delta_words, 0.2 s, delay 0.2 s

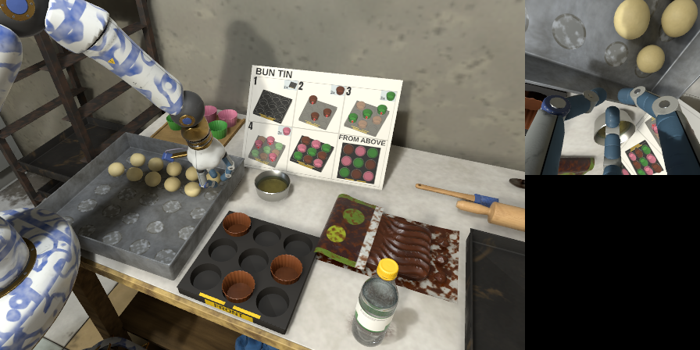R -136 617 727, 12 96 25, 40 -28 87, 16, tips 0 -16 147, 13 8 147, -14 8 147. Base. Camera 706, -2 64 77, 100 3 0

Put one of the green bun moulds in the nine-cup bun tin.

R left 17 away 100 tipaway 1 open 1t500500500i500500500m500500500 B500500500
